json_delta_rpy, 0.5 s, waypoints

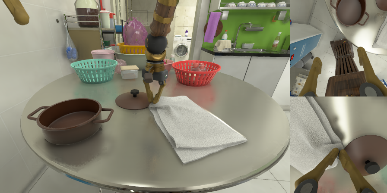R 503 -402 774, 0 0 -100, 95 30 0, 3. L 430 -13 1037, 0 0 -100, 0 -100 0, 100. Camera 158 -60 1019, 68 -59 -43, -65 -76 1

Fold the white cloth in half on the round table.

{"right": {"position": {"x": -2.3, "y": -0.8, "z": 12.3}, "rotation": {"roll": 0.0, "pitch": 0.1, "yaw": -20.6}, "grip": 0.00}, "left": {"position": {"x": 0.0, "y": -0.1, "z": -0.1}, "rotation": {"roll": 0.0, "pitch": -0.1, "yaw": 0.0}}}
